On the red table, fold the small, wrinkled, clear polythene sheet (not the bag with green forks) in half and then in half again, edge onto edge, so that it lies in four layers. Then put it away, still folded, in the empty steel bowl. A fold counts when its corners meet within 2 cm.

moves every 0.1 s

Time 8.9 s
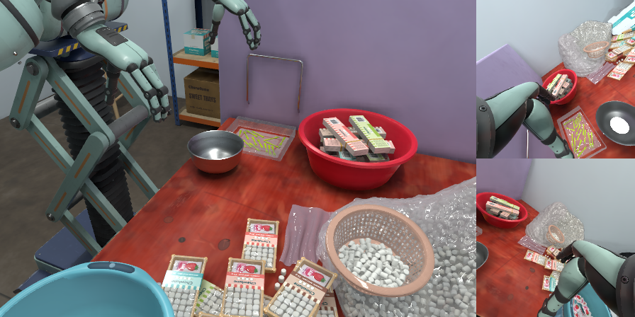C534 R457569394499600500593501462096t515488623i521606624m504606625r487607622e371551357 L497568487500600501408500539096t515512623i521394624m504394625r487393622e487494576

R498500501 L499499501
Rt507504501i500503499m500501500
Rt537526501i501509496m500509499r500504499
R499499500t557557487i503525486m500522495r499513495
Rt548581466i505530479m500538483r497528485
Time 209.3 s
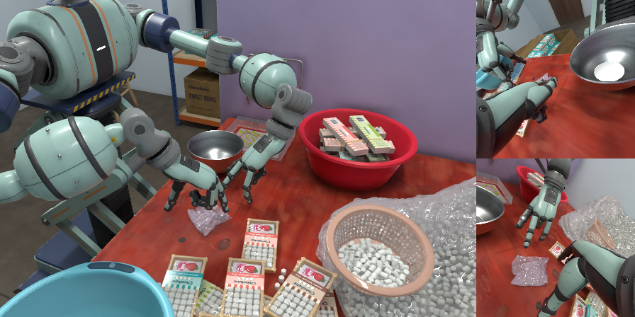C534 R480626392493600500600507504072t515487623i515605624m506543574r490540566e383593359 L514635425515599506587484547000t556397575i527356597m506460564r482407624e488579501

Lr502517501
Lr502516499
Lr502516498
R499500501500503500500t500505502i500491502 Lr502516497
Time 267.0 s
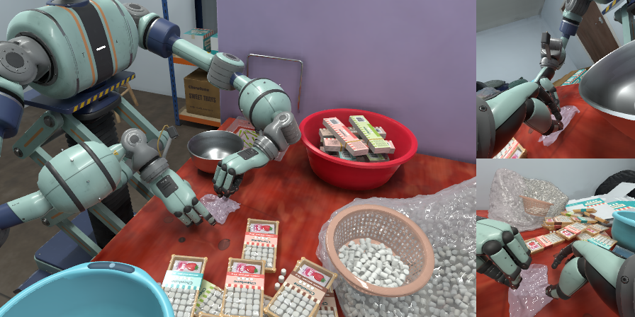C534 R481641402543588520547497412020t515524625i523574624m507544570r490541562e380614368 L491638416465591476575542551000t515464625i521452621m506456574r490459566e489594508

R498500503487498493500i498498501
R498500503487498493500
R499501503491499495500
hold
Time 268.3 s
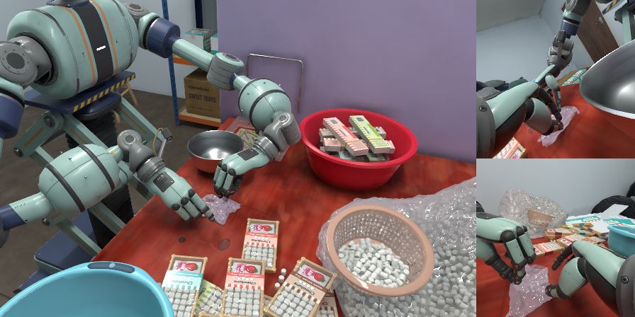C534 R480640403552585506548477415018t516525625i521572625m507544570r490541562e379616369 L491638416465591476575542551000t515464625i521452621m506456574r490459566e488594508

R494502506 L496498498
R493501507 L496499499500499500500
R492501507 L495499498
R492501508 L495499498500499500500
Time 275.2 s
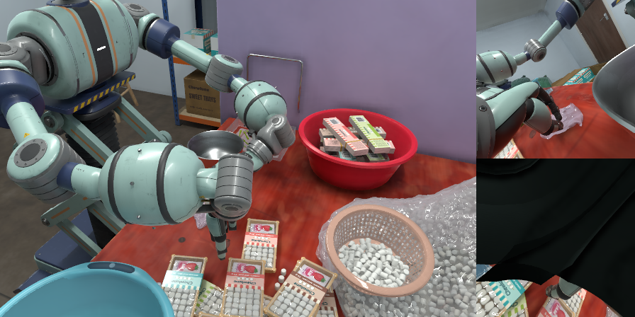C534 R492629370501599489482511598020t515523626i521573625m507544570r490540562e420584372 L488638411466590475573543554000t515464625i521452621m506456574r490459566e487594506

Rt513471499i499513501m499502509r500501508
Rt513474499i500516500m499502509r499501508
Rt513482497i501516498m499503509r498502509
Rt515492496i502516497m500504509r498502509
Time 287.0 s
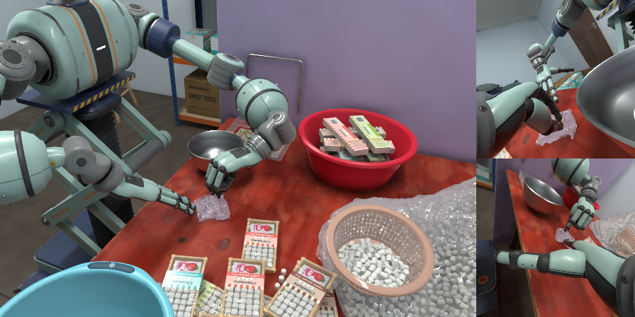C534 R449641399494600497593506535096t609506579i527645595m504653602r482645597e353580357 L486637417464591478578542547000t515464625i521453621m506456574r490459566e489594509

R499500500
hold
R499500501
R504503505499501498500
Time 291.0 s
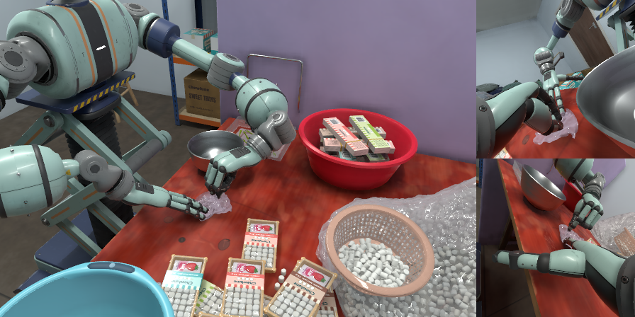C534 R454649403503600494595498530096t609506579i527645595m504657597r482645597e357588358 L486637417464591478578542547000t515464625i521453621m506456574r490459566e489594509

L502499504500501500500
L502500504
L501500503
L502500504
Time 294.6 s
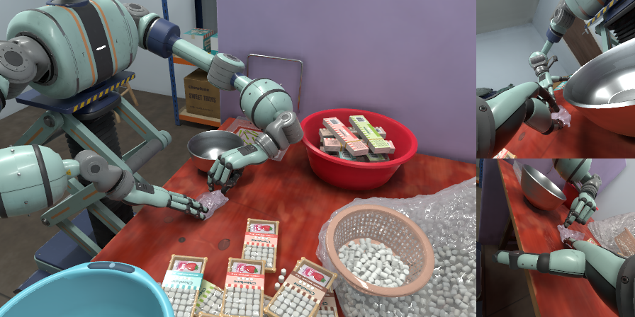C534 R454649403503600494595499530096t609506579i527645594m504658596r482645597e357588358 L490639423463591481581542541004t516462624i521429625m506456574r490459566e489594509

hold
hold
R496500499 L501499504
R495497498 L505499505
R495495497 L506497505501500499500
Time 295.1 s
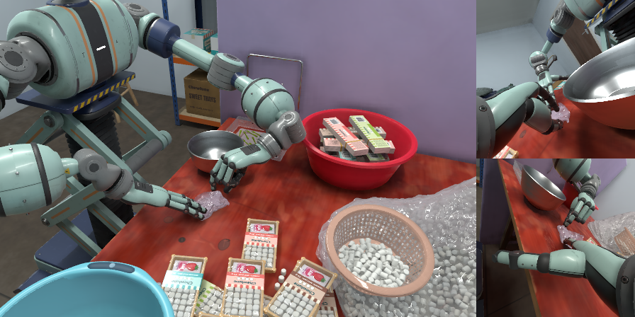C534 R454649403502600494595500530096t609506579i527644596m504656598r482645597e357587358 L492639424463591481581542541005t516462624i521428625m506456574r490459566e489594509

R494494497 L506494505502499498500
R490491495500499503500 L508489504503497495500
R486488493501497504500 L510485503504496492500e502482493
R484486490501496505500 L511483502505496491500
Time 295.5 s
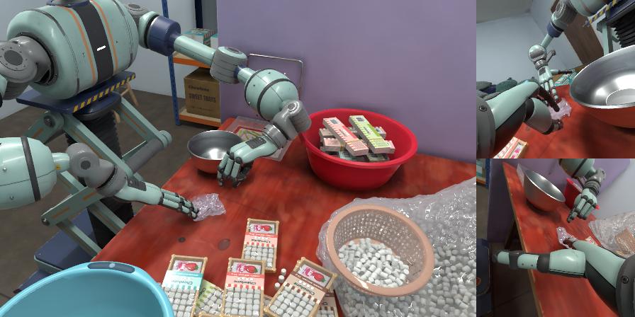C534 R449644400498600495594504533096t609506579i527644597m504653602r482645597e354583357 L498634425471594484582533546005t516462624i521428625m506456574r490459566e491589510

R482486489501495506500 L511484502505495491500
R481486488501495506500 L505489502
R482486489501496505500 L500496503501499498500
R489491493501498503500
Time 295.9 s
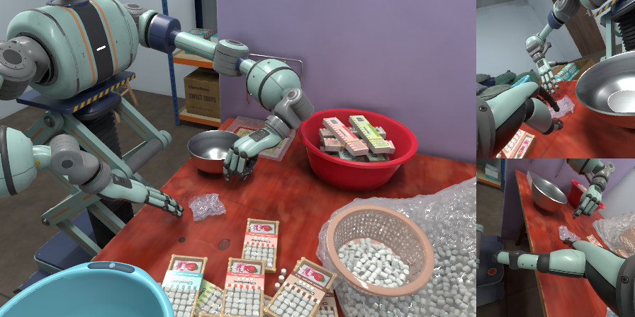C534 R442639395490599496591511539096t609506579i527644597m504653602r482645597e348575358 L501631425478597487582526551005t516462624i521428625m506456574r490459566e492584511

R496497498500499502500
R499500500
R499500500500500500500
hold
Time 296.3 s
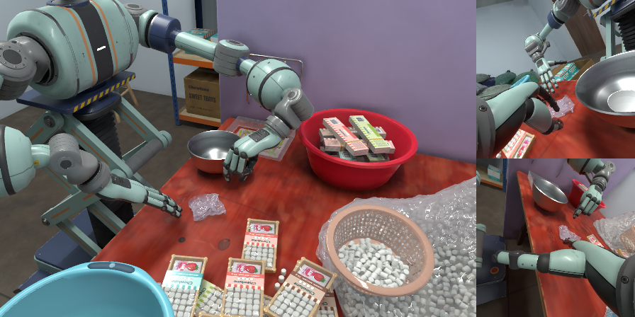C534 R441639395489599496591511540096t609506579i527644597m504653602r482645597e347574358 L501631425478597487582526550005t516462624i521428625m506456574r490459566e492584511

hold
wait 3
R498500500
hold
hold
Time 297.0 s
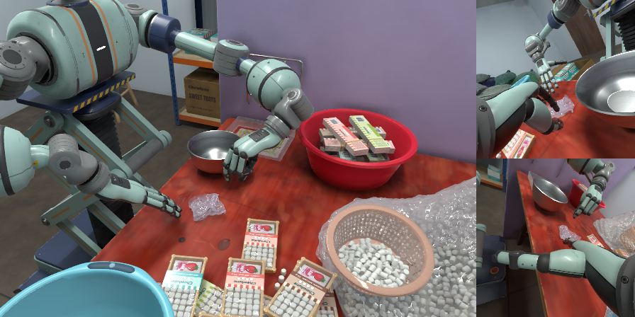C534 R441639395489599496591511540096t609506579i527644597m504653602r482645597e347574358 L501631425478597487582526550005t516462624i521428625m506456574r490459566e492584511

hold
R505498498500494500500 L504498506504498493500
R511497495500488499500 L511498511507496487500
R515496495500486499500 L515498512509495484500
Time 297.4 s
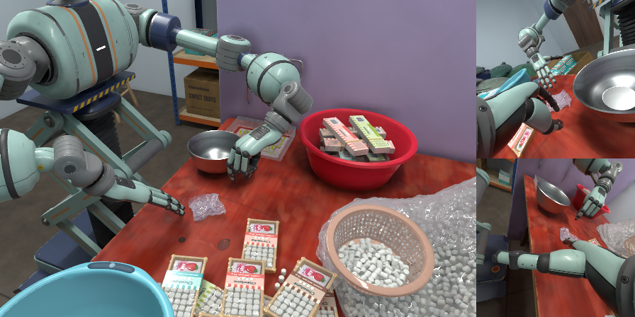C534 R445638393491599495586511550096t609506579i527644597m504653602r482645597e350576358 L505631428490599493583512555005t516462624i521428625m506456574r490459566e494582513

R515496495500486499500 L515499512509495484500
R516496495500485499500 L514499512509496484500
R516497495500485499500 L513500511509496485500e499485493
R499499501500500500500 L498499502500500500500
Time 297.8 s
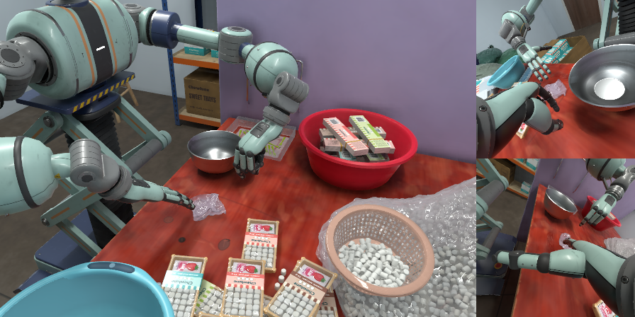C534 R451637391493600494575509566096t609506579i527644597m504653602r482645597e358582357 L509631431505600501581496558005t516462624i521428625m506456574r490459566e496576516

hold
hold
hold
hold
Rm500499502
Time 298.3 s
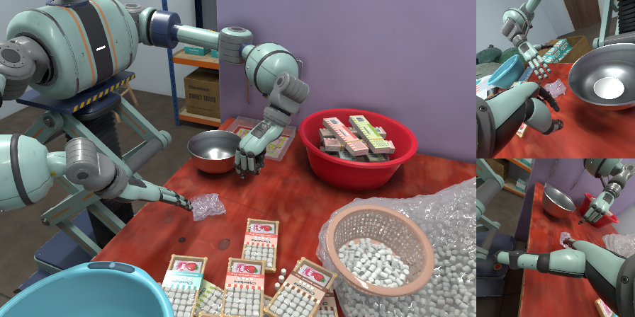C534 R449637392492599494578510561096t609506579i527643597m504653602r482645597e355581357 L510631431505600501581496559005t516462624i521428625m506456574r490459566e496577516

Rm500486513
hold
Rm499486512
Rm499485510
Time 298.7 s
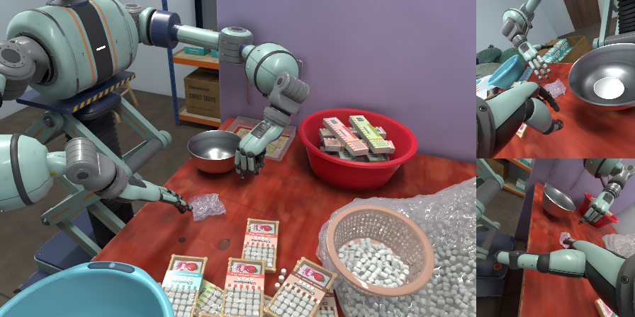C534 R449637392492599494578510561096t609506579i527643597m504637617r482645597e355581357 L510631431504600501581496558005t516462624i521428625m506456574r490459566e496577516

Rm498484509
Rm497484508
Rm499483507
Rm502483506
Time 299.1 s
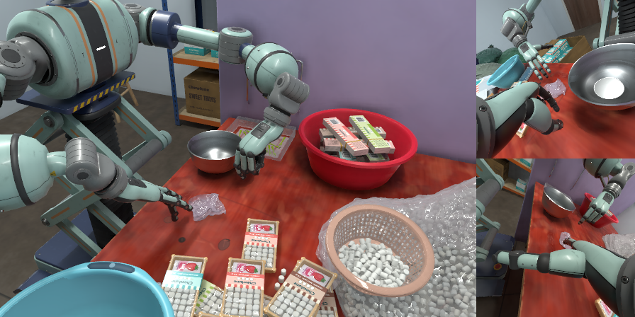C534 R449637392492599494578510561096t609506579i527643597m501618627r482645597e355581357 L510631431504600501581496558005t516462624i521428625m506456574r490459566e496577516

Rm503483504
Rm502482503
Rm500482502
Rm500482500
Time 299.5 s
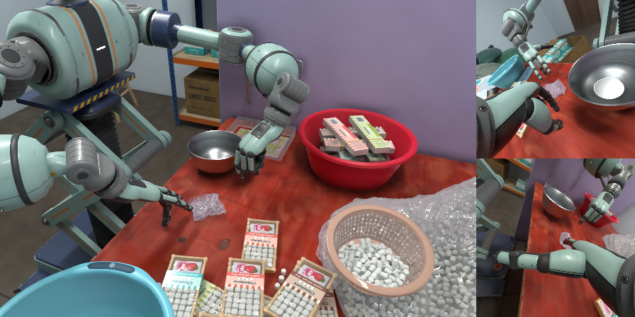C534 R449637392492599494578510561096t609506579i527643597m504594632r482645597e355581357 L510631431504600501581496558005t516462624i521428625m506456574r490459566e496577516

Rm500483499 Li500499500
Rm500483498 Lt513495499i500489501m500501506r500501502
Rm500483497 Lt537480490i502467496m498490532r500501516
Rm501484496 Lt545464476i504448486m497446551r497475548
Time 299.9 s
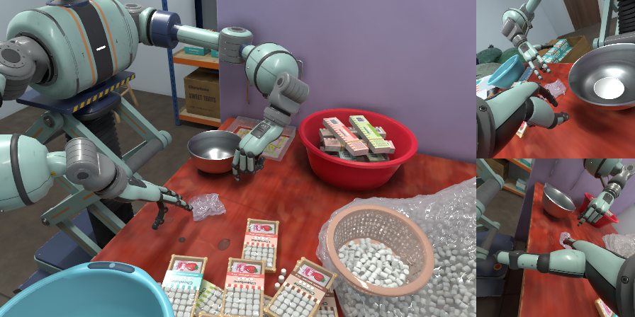C534 R449637392492599494578510561085t609506579i527643597m504568629r482645597e355581357 L510631431504600501581496558007t544450620i522404624m505453598r490461578e496577516

Rm501484494 Lt532453462i505446474m498402527r494423546
Rm500485493 Lt507455459i503468480m500405491r493403514
Rm500485492 Lt491469473i501487489m502446475r496429486
Rm500486491 Lt494487487i501493493
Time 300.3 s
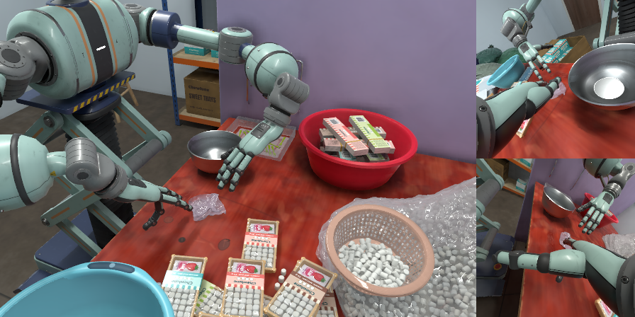C534 R449637392492599494578510561074t609506579i527643597m505548620r482645597e355581357 L510631431504600501581496558029t561399575i526361602m504349605r483363606e496577516

Rm500487491 Lt493495497m500496495r500490491
Rm501488490 Lt495499501m500507506r500494493
Rm500489489 Li500499499m500514512
Rm500490489 Lm499514512
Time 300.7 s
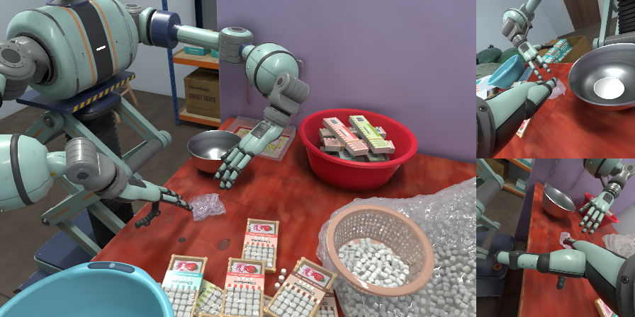C534 R449637392492599494578510561067t609506579i527643597m505532606r482645597e355581357 L510631431504600501581496558025t555397575i527356597m504358612r482356598e496577516

Rm500492489 Lm499515510
Rm500495491 Lm499516509
Rm500498493 Lm498516508
Rm500499494 Lm498517507
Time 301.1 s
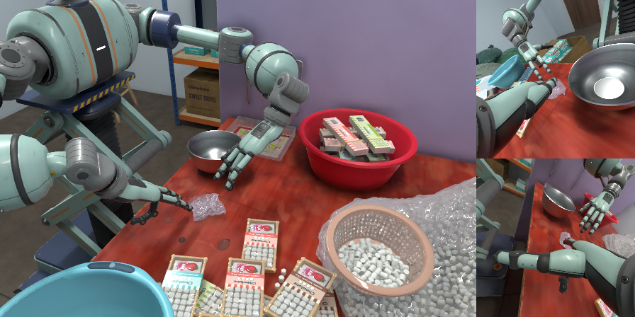C534 R449637392492599494578510561063t609506579i527643597m505526594r482645597e355581357 L510631431504600501581496558015t555397575i527356597m502378624r482356597e496577516

Rm500500495 Lm500517506
Rm500500495 Lm502517504
Rm500501495 Lm502517503
Rm500501495 Lm501517502
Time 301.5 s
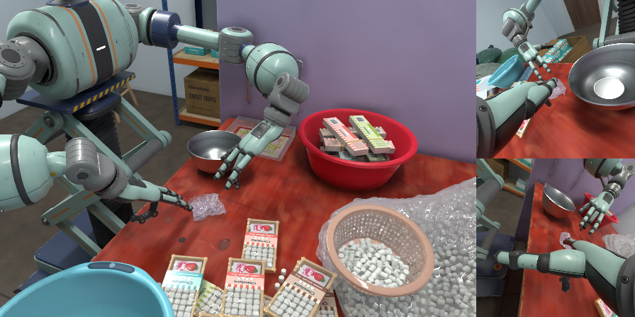C534 R449637392492599494578510561064t609506579i527643597m505526587r482645597e355581357 L510631431504600501581496558003t555397575i527356597m504401629r482356597e496577516

Rm500501495 Lm501517501
Rm500501495 Lm501517499
Rm500501495 L499499501m500517498
Rm500502496 L503499497501503497500m500517497
